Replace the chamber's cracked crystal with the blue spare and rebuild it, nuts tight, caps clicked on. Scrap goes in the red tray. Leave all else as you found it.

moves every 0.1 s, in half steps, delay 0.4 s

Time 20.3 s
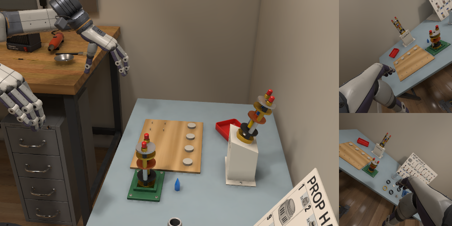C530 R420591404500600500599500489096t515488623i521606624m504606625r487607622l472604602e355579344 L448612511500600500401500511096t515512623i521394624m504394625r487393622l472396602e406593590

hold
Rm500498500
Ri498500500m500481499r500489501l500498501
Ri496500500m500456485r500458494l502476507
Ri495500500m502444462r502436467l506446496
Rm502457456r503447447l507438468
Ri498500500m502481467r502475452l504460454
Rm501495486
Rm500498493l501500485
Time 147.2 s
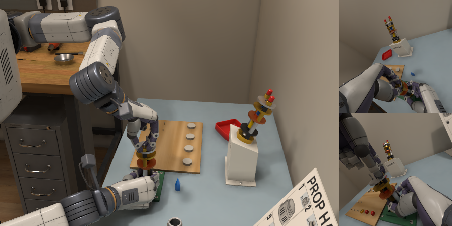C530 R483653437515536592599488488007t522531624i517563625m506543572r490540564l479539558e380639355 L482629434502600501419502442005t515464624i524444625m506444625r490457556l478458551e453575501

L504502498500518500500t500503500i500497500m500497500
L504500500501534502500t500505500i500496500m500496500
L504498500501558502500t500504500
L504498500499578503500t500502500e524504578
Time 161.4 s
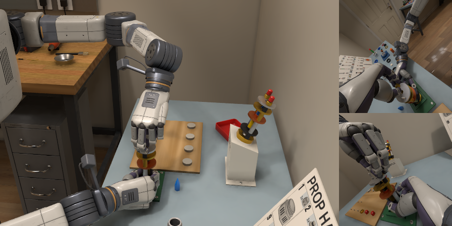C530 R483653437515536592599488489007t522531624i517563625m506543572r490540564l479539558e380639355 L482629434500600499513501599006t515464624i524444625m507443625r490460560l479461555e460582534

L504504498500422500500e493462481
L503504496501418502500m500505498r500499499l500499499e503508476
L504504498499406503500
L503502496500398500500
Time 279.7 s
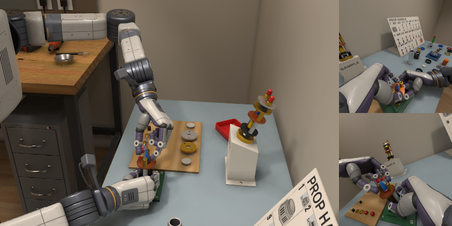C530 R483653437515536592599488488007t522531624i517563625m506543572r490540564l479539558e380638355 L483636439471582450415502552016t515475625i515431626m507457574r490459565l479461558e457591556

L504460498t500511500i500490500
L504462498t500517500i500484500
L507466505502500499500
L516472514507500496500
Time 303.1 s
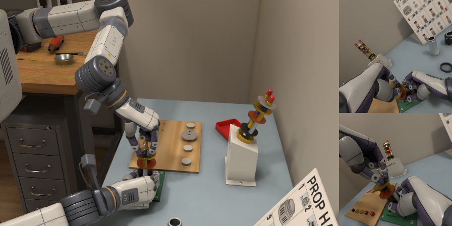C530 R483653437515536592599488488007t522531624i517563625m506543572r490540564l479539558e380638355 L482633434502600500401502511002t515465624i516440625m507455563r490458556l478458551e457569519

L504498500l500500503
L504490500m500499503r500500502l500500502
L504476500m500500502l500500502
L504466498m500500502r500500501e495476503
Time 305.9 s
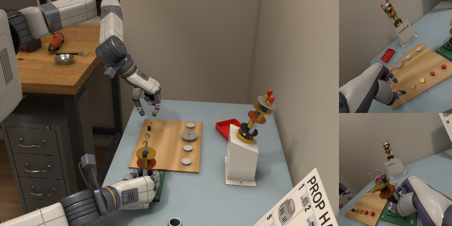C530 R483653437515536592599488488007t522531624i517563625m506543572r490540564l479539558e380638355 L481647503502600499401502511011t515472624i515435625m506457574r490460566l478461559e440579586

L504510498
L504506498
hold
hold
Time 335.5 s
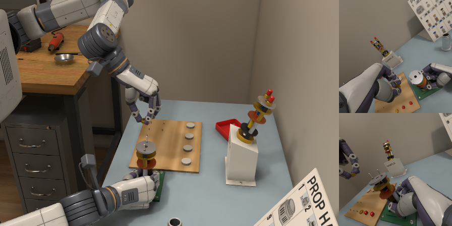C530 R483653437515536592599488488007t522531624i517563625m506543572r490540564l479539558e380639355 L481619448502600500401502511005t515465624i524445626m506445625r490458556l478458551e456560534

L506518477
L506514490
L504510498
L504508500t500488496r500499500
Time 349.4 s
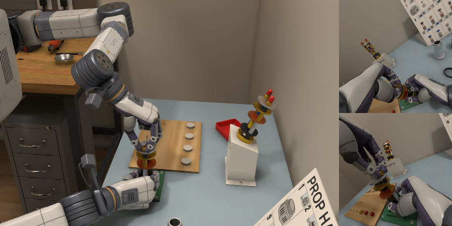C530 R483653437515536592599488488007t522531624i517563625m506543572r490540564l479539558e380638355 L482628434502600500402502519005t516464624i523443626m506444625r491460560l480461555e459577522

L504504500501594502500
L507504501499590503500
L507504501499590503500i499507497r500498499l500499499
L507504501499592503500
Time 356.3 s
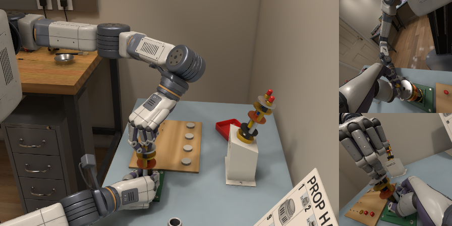C530 R483653437515536592599488488007t522531624i517563625m506543572r490540564l479539558e380638355 L482628434497600499585503553006t515464624i523444625m506443625r490458556l478458551e456587504

hold
L504502500500498500500t499493498i500503499m500504499
L504502500500494500500t500498500i500501500m500501500e505496513
L504502500500480500500t500501500i500499500m500499500e512498537
L504500500500462500500t500503500i499497500m500497500
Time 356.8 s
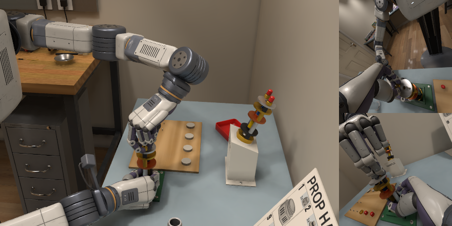C530 R483653437515536592599488488007t522531624i517563625m506543572r490540564l479539558e380638355 L483628434498600499588502548006t515464624i523443625m506443625r490458556l478458551e455587502

L504500500500440500500t500503499i499496499m500496499
L504498500498420501500t500503500i500497500e524500609
L503500501498404501500t500501500
L503502501498396501500
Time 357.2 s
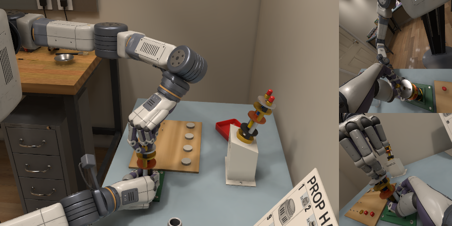C530 R483653437515536592599488488007t522531624i517563625m506543572r490540564l479539558e380638355 L483628434499600499581501559009t515466624i524442626m507441626r490458556l478458551e457586509

L502502499498400501500i500499500r500500503l500501504e499446586
L501502497498408501500t500501500r500501504l500501503
L502502499498412501500t500501500r500502507l501502506
L501502497498416501500r500501504l500501503
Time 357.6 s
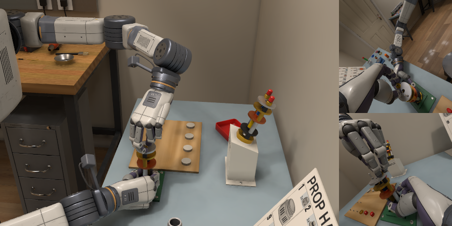C530 R483653437515536592599488488007t522531624i517563625m506543572r490540564l479539558e380638355 L483628434500600499532501595014t515468624i524439626m507438625r490458556l478458551e460585530

L502502499498420501500r500500504
L501502497501420502500r500500502l500500502e490450480
L503502496501416502500e501496475
L504502495498410501500r500500502
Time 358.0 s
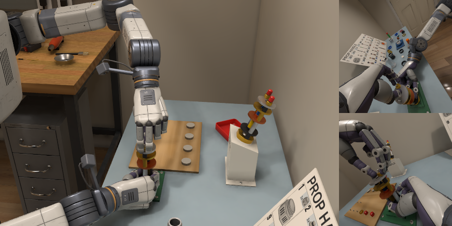C530 R483653437515536592599488488007t522531624i517563625m506543572r490540564l479539558e381638354 L482628434501600498472502596016t515469624i524438625m507438625r490459562l478460556e458570538

L505504497498398501500l501500502
L504500495500390500500r500500502
L504502494502388499500r500501501
L504502495502388499500e494538400
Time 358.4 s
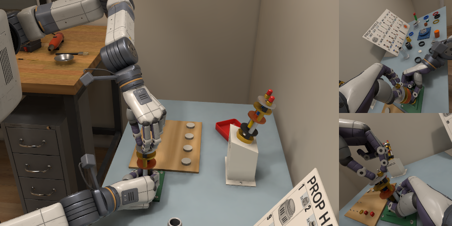C530 R483653437515536592599488488007t522531624i517563625m506543572r490540564l479539558e380638355 L482628434501600499425502566016t515469624i524438625m507438625r490459564l478460558e457565533

L504504495500394500500e499578406
L504508498501404502500t500496500i500505500m500504500e495580415
L504510500502426504500e487544430
L502508499501446502500i500506500m500504501
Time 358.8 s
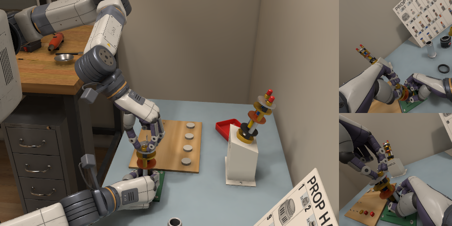C530 R483653437515536592599488488007t522531624i517563625m506543572r490540564l479539558e380638355 L482627434503600499400503507016t515469624i524438625m507438625r490460566l479461559e456562521

L502506499501470502500i500506500m500499500
L502506499501490502500t500501500i500506500
L504506500501512502500t500497499i499502499m500503499
L504504500500530500500t501493498i499503498m499506499r500500498l500500498
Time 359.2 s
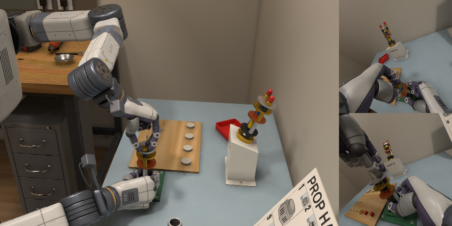C530 R483653437515536592599488488007t522531624i517563625m506543572r490540564l479539558e380638355 L482628434502600500416502446009t515466624i524442626m507441625r490460566l479461559e454575502

L503504501500550500500t501490497i498504497m499507498r500500497
L503504501500566500500t501492498m500504498l501500497
L503502501501582502500t500493498r500500497e522508579
L503502501501596502500t499492497i499506498r500500497l501500498
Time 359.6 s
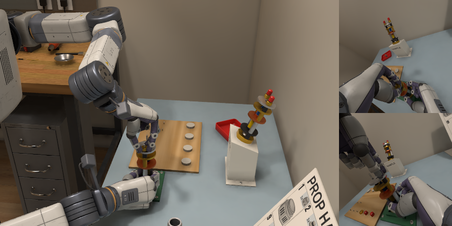C530 R483653437515536592599488488007t522531624i517563625m506543572r490540564l479539558e380638355 L482628434502600501414502449007t515465624i524444626m507442625r490460566l479461559e454575503

L504502503500604500500t499491497m500504498l500500498
L504502503498604501500t500489497i499507498m499505498r500500497l500500498
L505502502498604501500t500490497l500500498
L505502502498602501500r500500497l500500498
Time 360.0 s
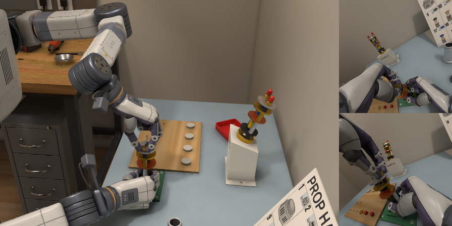C530 R483653437515536592599488488007t522531624i517563625m506543572r490540564l479539558e380638355 L482628434502600500400502500006t516464624i524444625m507442625r491460562l480460556e458576517

L507502501500600500500m500506498l500499498
L507502501500594500500
L507502501499590503500r499499499l500499499
L507504501499590503500
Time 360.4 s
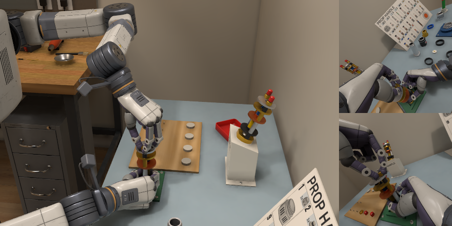C530 R483653437515536592599488488007t522531624i517563625m506543572r490540564l479539558e380638355 L482628434502600499425502566005t515463624i524444626m506442625r491460559l479460553e460581535

L509502500499592503500
L506502499501596502500t499490497m500506497r500499499l500499499e501528453
L506504499501598502500
L508502498501602502500e496502408
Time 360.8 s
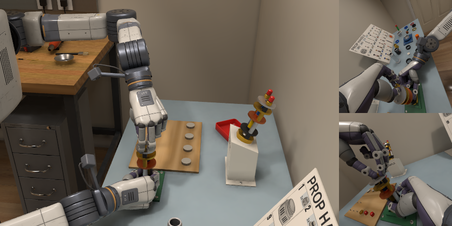C530 R483653437515536592599488488007t522531624i517563625m506543572r490540564l479539558e380638355 L482628434501600498479502598005t515464624i524444626m506443625r490460557l479459552e460587538

L506502499499600503500r500498499e489496395
L505502497499590503500e484472394
L504504498501574502500
L505502497502556499500e478472417
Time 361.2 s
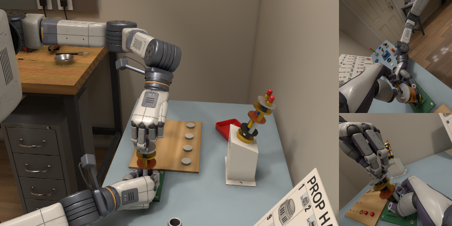C530 R483653437515536592599488488007t522531624i517563625m506543572r490540564l479539558e380638355 L482629434499600499544501590005t515464624i524444626m506443625r490459557l478458551e460592526

L505502497500538500500
L506502499500518500500
hold
hold
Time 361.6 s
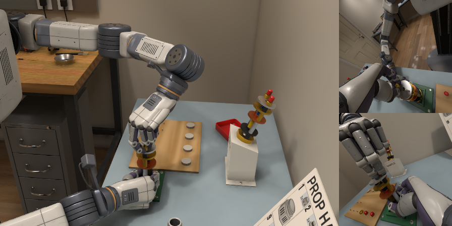C530 R483653437515536592599488488007t522531624i517563625m506543572r490540564l479539558e381638355 L482628434498600499584502555005t515464624i524444625m506443625r490457556l478458551e456587507

L504502498t500491497i499504498m500505498
L504502498500494500500t500496499i499502499m500502499
L504500498500480500500t500501500i500499500m500499500
L504498498500462500500t500503500i500497500m500497500
L504498500501440502500t500504500i500496500m500496500e525502588
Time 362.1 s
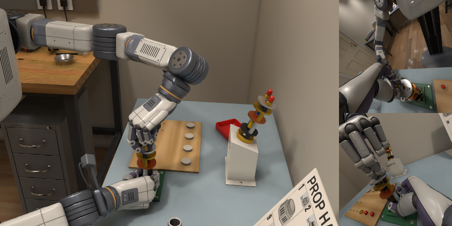C530 R483653437515536592599488488007t522531624i517563625m506543572r490540564l479539558e380638355 L483628434498600499588502548005t515464624i524444625m506443625r490457556l478458551e455586503

L504500500501420502500
L504502503500402500500t500501500
L503500501498396501500e509478610
L500500500497400499500i500498500r500500503l501502502e500444588
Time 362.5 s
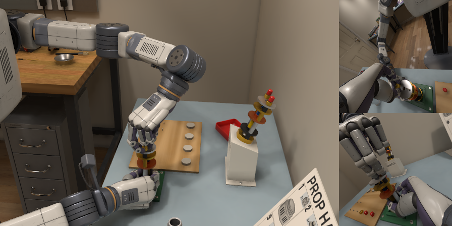C530 R483653437515536592599488488007t522531624i517563625m506543572r490540564l479539558e380638355 L482628434499600499578501562010t515467624i524442625m507441625r490457556l478458551e458587513

L501502497498406501500r500501504l501503503
L501504497498414501500r500502507l500502505e489420535
R500526500 L504502498498418501500
L502502499498422501500t500501500r499500504l500500503
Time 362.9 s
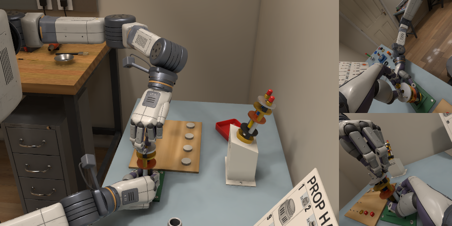C530 R483653437515536592599488488007t522531624i517563625m506543572r490540564l479539558e380638355 L483627434499600499523501597014t515468624i524439625m507438625r490457556l478458551e460582534

L502504499498420501500r500500502e491458482
L503502496500416500500r500500502l500500502e501500475
L504504495501410502500
L504502495498398501500r500500502l500500502
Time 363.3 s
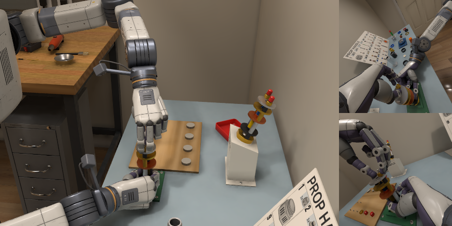C530 R483653437515536592599488488007t522531624i517563625m506543572r490540564l479539558e380638355 L482628434501600498466502594015t515468624i524438625m507438625r490459563l478461556e457566537

L504502495500392500500r500501501
L504502495500388500500l501500501
L504502495500386500500e494538400
L504502495500394500500e498578409
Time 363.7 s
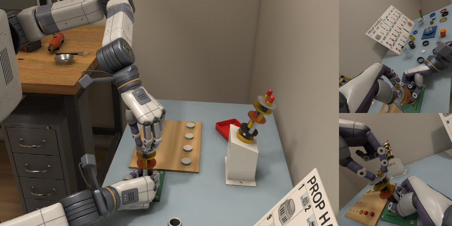C530 R483653437515536592599488488007t522531624i517563625m506543572r490540564l479539558e380638354 L482628434501600499419502559016t515469624i524438625m507438625r490459565l478461558e457564530

Re496510506 L502508499502404504500t500495500i500505500m500505500
L504510500502424504500e486544429
L502508499503446501500i500506500m500505500
L502508499503470501500t500496500i500506500m499500500
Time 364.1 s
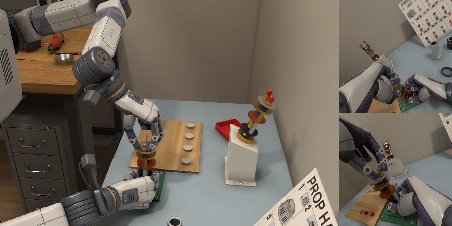C530 R483653437515536592599488488007t522531624i517563625m506543572r490540564l479539558e381638355 L482627433503600499401503488016t515469624i524438625m507438625r490460566l479461559e456570512

L504506498501492502500t501500500i499501500m500502500
L504506498501512502500t501495498i499503498m500504498
L503506501500530500500t501491497i498504498m500506497r500500497l500500498
L503504501500548500500t501490497i499505498
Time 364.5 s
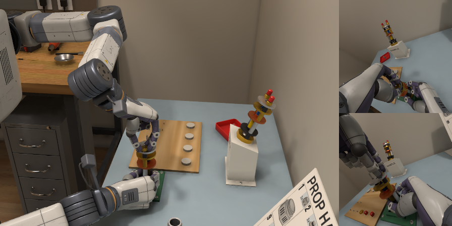C530 R483653437515536592599488488007t522531624i517563625m506543572r490540564l479539558e380639355 L482628434503600501417503444008t515465624i524442626m507441626r490460566l479461559e454576501

L504502500501564502500i499506498r500500497l501500497
L504502500501582502500r500500497l501499497e518486576
L504504500498596501500r500500497
L505502502498604501500r500500497l500500498
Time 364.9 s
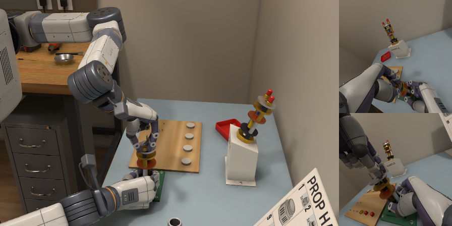C530 R483653437515536592599488488007t522531624i517563625m506543572r490540564l479539558e380639355 L482628434503600501412503453006t515464624i524443625m507443625r490460564l479461558e455575506

L505504502501604502500t500490497r500500497l500500498e512514595
L504504500500604500500t500489496i498506498m499506498l500500498
L504504500498602501500r500499497l500499498
L505504502499596503500l500499498e500516554
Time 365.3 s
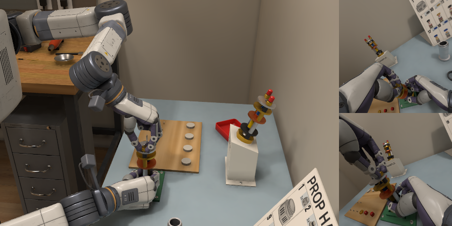C530 R483653437515536592599488488007t522531624i517563625m506543572r490540564l479539558e380639355 L482628434502600499401502510005t515464624i524443625m506443625r490460561l479460555e459575522

L506502499500592500500
L506502499500588500500
L506504499499588503500r499499499l500499499
L506504499501590502500
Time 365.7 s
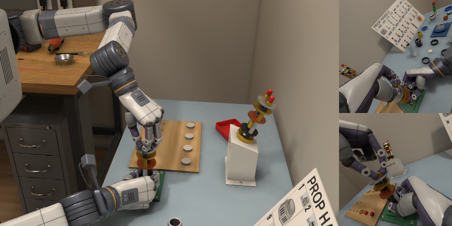C530 R483653437515536592599488488007t522531624i517563625m506543572r490540564l479539558e380639355 L482628434501600498431502572005t515463624i524443625m506443625r490460558l479460553e460578537

L506502499500592500500
L506504499500598500500t500489497m501505498r500498500e501524436
L506504499500602500500
L505502497500604500500
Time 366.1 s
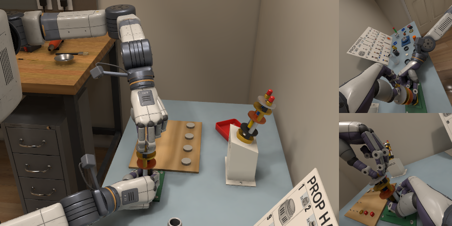C530 R483653437515536592599488488007t522531624i517563625m506543572r490540564l479539558e380639355 L482628434500600498484502599005t515463624i524443625m505443625r490459556l478459551e460586537

L504504498500592500500e488486392
L504504498500578500500
L504502500500560500500
L504504498500542500500
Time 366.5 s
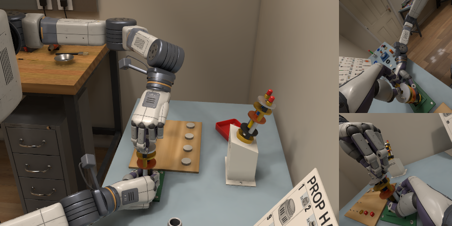C530 R483653437515536592599488488007t522531624i517563625m506543572r490540564l479539558e380639355 L482628434499600499549502587005t515464624i524443625m507443625r490457556l478458551e460590522

L505504497502522499500
hold
L504502500
hold
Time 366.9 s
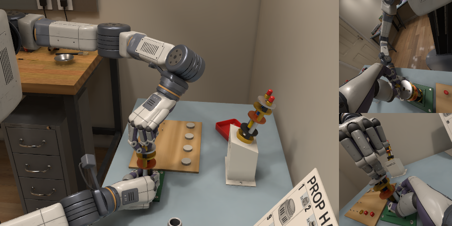C530 R483653437515536592599488488007t522531624i517563625m506543572r490540564l479539558e380639355 L482628434497600498585503553006t515464624i523444625m507443625r490457556l478458551e456587505

hold
Lt499489496i499505498m499504498
L504502500500498500500t500495498i500502499m500502499
L504502500500494500500t500501500i500499500m501500500e505494509
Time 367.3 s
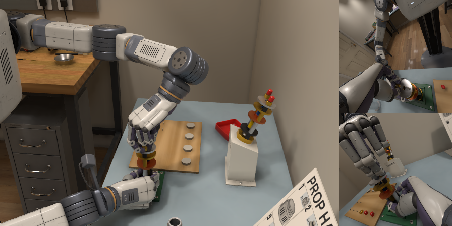C530 R483653437515536592599488488007t522531624i517563625m506543572r490540564l479539558e380639355 L482628434498600499588502548006t515464624i523444625m507443625r490457556l478458551e455587503

L505502497500480500500t500503500i500498500m501498500e510496533
L506500499500462500500t500504500i500496500m500496500
L505500502498438501500i500496500m500496500
L505498502498420501500e524504609
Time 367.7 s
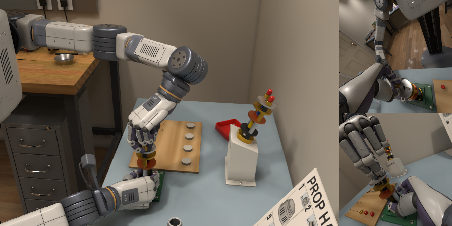C530 R483653437515536592599488488007t522531624i517563625m506543572r490540564l479539558e380639355 L482628434498600499587502549007t514465624i524443625m507443626r490457556l478458551e455586504

L503500501500404500500
L502500499500396500500m499499500r500501502l500502504e507468606
L502502499498398501500t501500500r500502506l500501503e500444588
L502502499496408502500r500501505l501502506
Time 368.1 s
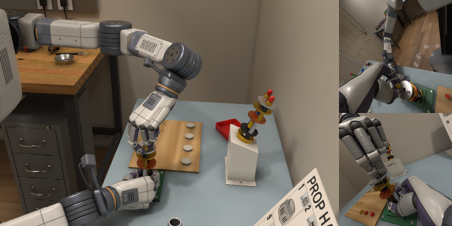C530 R483653437515536592599488488007t522531624i517563625m506543572r490540564l479539558e380639355 L483628434499600499563501578015t514469624i524439625m507438626r490457556l478458551e459587519

L502502499498414501500r500501503l500501503e488414533
L501504497498420501500r500500502l500500503
L503502496500420500500r500500502l500500502
L503502496498418501500r500500502e490456480
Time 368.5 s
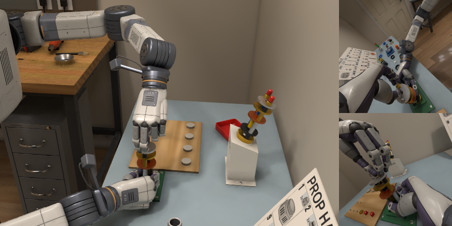C530 R483653437515536592599488488007t522531624i517563625m506543572r490540564l479539558e380639355 L482628434500600498499502600016t515469624i524438625m506438626r490459561l478460554e460578536

L504502498500414500500r500500502l501500502e502502477
L505502497498408501500r500500502
L504502495498400501500
L504502494500392500500r500501501l500501501
